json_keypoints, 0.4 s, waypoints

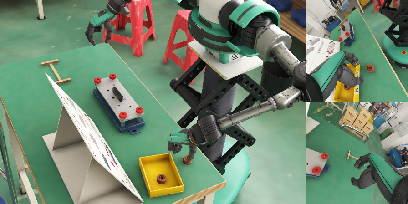R 435 -238 171, 0 0 -100, 97 -25 0, 36, tips 15 22 124, 24 72 125, 6 73 125, -10 40 66, -22 39 60. L 400 368 58, 1 1 -100, -20 98 0, 41, tips 15 -19 124, 24 -75 125, 6 -75 125, -10 -41 66, -21 -39 59. Base. Camera 997 1160 1053, -40 -67 -62, -88 48 5
{"right": {"points": [435.0, -238.3, 290.5, 408.2, -231.3, 170.5, 462.1, -245.4, 170.5], "thumb": [15.0, 21.7, 123.9], "index": [23.6, 72.4, 125.0], "middle": [6.0, 72.6, 125.0], "ring": [-10.0, 40.4, 66.3], "little": [-21.7, 38.7, 59.8]}, "left": {"points": [399.3, 367.3, 178.0, 394.1, 398.1, 58.1, 406.3, 337.9, 57.8], "thumb": [15.2, -18.7, 124.4], "index": [24.0, -75.2, 125.0], "middle": [6.1, -74.9, 125.4], "ring": [-9.6, -40.6, 65.8], "little": [-21.2, -38.7, 59.3]}, "base": [0.0, 0.0, 0.000]}

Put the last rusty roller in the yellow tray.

{"right": {"points": [435.3, -238.4, 290.3, 408.3, -231.4, 170.3, 462.4, -245.7, 170.3], "thumb": [14.9, 21.7, 123.9], "index": [23.1, 72.5, 125.5], "middle": [6.3, 73.0, 124.9], "ring": [-10.0, 40.5, 65.4], "little": [-21.4, 38.7, 59.8]}, "left": {"points": [373.3, 360.4, 170.4, 367.3, 390.4, 50.4, 379.4, 330.4, 50.4], "thumb": [15.1, -18.9, 124.4], "index": [24.1, -75.7, 125.3], "middle": [6.1, -75.2, 125.5], "ring": [-9.6, -40.6, 65.9], "little": [-21.0, -38.7, 59.3]}, "base": [-0.1, -0.2, 0.000]}
